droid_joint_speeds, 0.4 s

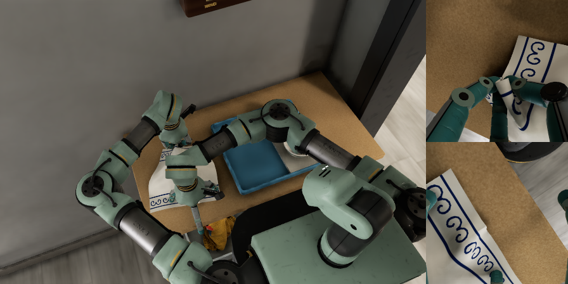R joints 91 -20 -95 81 -119 105 135, 347 202 19, -4 -5 -100, -38 92 -3, 142, tips 0 -82 146, 71 41 147, -71 41 147. L joints 88 37 -83 95 -135 111 -102, 563 198 61, 16 0 -99, -54 -84 -9, 2, tips 0 16 146, 5 2 148, -4 2 148. Torso joints 254. Base. Camera -74 246 1006, 53 -15 -84, -35 -94 -5

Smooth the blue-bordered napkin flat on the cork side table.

[0.06, -0.04, -0.06, -0.10, 0.07, 0.08, -0.18, 0.12, 0.000, 0.026, 0.001, -0.022, -0.014, 0.002, 0.022, -0.014, 0.002, 0.00, 0.00, 0.00, 0.00, 0.00, 0.00, 0.00, 0.89, 0.000, 0.000, 0.000, 0.000, 0.000, 0.000, 0.000, 0.000, 0.000, 0.000, 0.000, 0.000, 0.000]
